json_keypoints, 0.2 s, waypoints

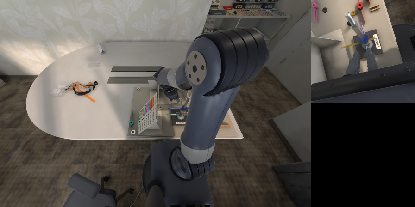R 409 7 278, 2 -51 -86, -100 0 -2, 18. Base. Head 0 56. Camera 12 154 818, 56 0 -83, 0 -100 0
{"arm": {"points": [407.2, 68.1, 381.1, 427.9, 7.2, 278.1, 390.2, 7.1, 277.5]}, "base": [0.0, 0.0, 0.000], "head": [-0.002, 0.979]}

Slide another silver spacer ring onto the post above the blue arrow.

{"arm": {"points": [416.4, 82.8, 423.9, 435.5, 23.6, 319.5, 397.7, 23.8, 319.3]}, "base": [0.0, 0.9, 0.000], "head": [0.003, 0.979]}
